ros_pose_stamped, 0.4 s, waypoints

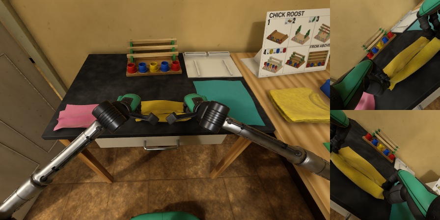R 496 -115 834, 23 0 -97, 97 7 23, 0, tips 10 46 121, 22 51 126, 4 59 126, -13 48 122, -28 50 109. L 502 82 835, 23 0 -97, -96 17 -22, 0, tips 17 -38 123, 21 -51 126, 4 -46 124, -12 -47 121, -28 -49 109. Base. Head -3 42. Camera 142 -4 1280, 64 -4 -76, -5 -100 1
right_pose: {position: {x: 0.4957, y: -0.1148, z: 0.8338}, orientation: {x: 0.676, y: 0.727, z: 0.081, w: 0.084}}
right_gripper: {position: 0.0000}
right_thumb: {thumb_x: 0.0100, thumb_y: 0.0459, thumb_z: 0.1213}
right_index: {index_x: 0.0215, index_y: 0.0513, index_z: 0.1257}
right_middle: {middle_x: 0.0038, middle_y: 0.0594, middle_z: 0.1257}
right_ring: {ring_x: -0.0127, ring_y: 0.0483, ring_z: 0.1217}
right_little: {little_x: -0.0277, little_y: 0.0497, little_z: 0.1090}
left_pose: {position: {x: 0.5022, y: 0.0823, z: 0.8346}, orientation: {x: -0.641, y: 0.759, z: -0.075, w: 0.086}}
left_gripper: {position: 0.0000}
left_thumb: {thumb_x: 0.0169, thumb_y: -0.0381, thumb_z: 0.1231}
left_index: {index_x: 0.0206, index_y: -0.0511, index_z: 0.1258}
left_middle: {middle_x: 0.0038, middle_y: -0.0457, middle_z: 0.1241}
left_ring: {ring_x: -0.0123, ring_y: -0.0470, ring_z: 0.1214}
left_little: {little_x: -0.0278, little_y: -0.0492, little_z: 0.1093}
base: {forward: 0.0000, left: 0.0000, turn_left: 0.000}
head: {pan: -0.052, tilt: 0.733}

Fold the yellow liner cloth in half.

right_pose: {position: {x: 0.4755, y: -0.1143, z: 0.8297}, orientation: {x: 0.671, y: 0.722, z: 0.117, w: 0.126}}
right_thumb: {thumb_x: 0.0181, thumb_y: 0.0669, thumb_z: 0.1112}
right_index: {index_x: 0.0192, index_y: 0.0347, index_z: 0.1179}
right_middle: {middle_x: 0.0043, middle_y: 0.0501, middle_z: 0.1215}
right_ring: {ring_x: -0.0127, ring_y: 0.0486, ring_z: 0.1213}
right_little: {little_x: -0.0276, little_y: 0.0501, little_z: 0.1090}
left_pose: {position: {x: 0.4825, y: 0.0822, z: 0.8311}, orientation: {x: -0.636, y: 0.752, z: -0.112, w: 0.131}}
left_thumb: {thumb_x: 0.0182, thumb_y: -0.0634, thumb_z: 0.1119}
left_index: {index_x: 0.0188, index_y: -0.0316, index_z: 0.1170}
left_middle: {middle_x: 0.0046, middle_y: -0.0403, middle_z: 0.1210}
left_ring: {ring_x: -0.0123, ring_y: -0.0472, ring_z: 0.1212}
left_little: {little_x: -0.0277, little_y: -0.0499, little_z: 0.1093}
base: {forward: 0.0001, left: 0.0000, turn_left: 0.000}
